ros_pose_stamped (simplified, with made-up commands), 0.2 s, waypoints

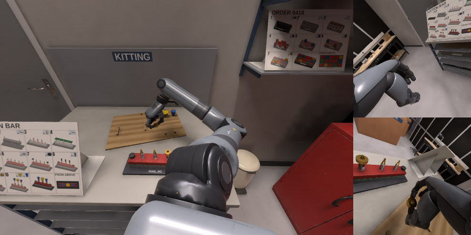R 300 -584 963, 1 -1 -100, 71 71 0, 12, tips 17 26 108, 26 64 109, 6 45 64, -13 42 57. L 450 300 1128, 0 0 -100, -96 29 0, 32, tips 17 -22 124, 26 -71 124, 6 -71 124, -13 -40 67. Base. Head -77 36. Camera 69 -85 1416, 18 -78 -59, -98 -22 0
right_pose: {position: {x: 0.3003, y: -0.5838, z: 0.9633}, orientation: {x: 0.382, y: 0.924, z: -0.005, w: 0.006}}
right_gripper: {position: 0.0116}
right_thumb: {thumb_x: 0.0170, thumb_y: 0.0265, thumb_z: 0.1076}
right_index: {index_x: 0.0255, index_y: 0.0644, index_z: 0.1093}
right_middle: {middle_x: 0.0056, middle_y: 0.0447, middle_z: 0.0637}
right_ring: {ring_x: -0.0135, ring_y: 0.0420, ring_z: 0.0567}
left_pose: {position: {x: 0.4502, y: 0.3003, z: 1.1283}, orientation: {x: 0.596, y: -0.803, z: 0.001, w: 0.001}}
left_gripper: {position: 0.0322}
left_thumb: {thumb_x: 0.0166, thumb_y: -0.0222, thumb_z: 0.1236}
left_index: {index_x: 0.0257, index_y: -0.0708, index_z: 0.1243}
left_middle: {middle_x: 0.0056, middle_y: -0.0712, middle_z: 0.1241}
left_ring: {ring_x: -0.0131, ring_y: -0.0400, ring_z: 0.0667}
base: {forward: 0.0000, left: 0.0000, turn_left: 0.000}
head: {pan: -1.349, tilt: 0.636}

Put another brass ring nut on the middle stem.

right_pose: {position: {x: 0.2857, y: -0.5350, z: 0.9753}, orientation: {x: 0.321, y: 0.947, z: 0.001, w: 0.002}}
right_gripper: {position: 0.0000}
right_thumb: {thumb_x: 0.0175, thumb_y: 0.0295, thumb_z: 0.1063}
right_index: {index_x: 0.0255, index_y: 0.0585, index_z: 0.1065}
right_middle: {middle_x: 0.0056, middle_y: 0.0449, middle_z: 0.0642}
right_ring: {ring_x: -0.0133, ring_y: 0.0413, ring_z: 0.0575}
left_pose: {position: {x: 0.4502, y: 0.3004, z: 1.1284}, orientation: {x: 0.596, y: -0.803, z: 0.002, w: 0.000}}
left_gripper: {position: 0.0321}
left_thumb: {thumb_x: 0.0168, thumb_y: -0.0220, thumb_z: 0.1236}
left_index: {index_x: 0.0260, index_y: -0.0707, index_z: 0.1243}
left_middle: {middle_x: 0.0056, middle_y: -0.0710, middle_z: 0.1241}
left_ring: {ring_x: -0.0132, ring_y: -0.0401, ring_z: 0.0659}
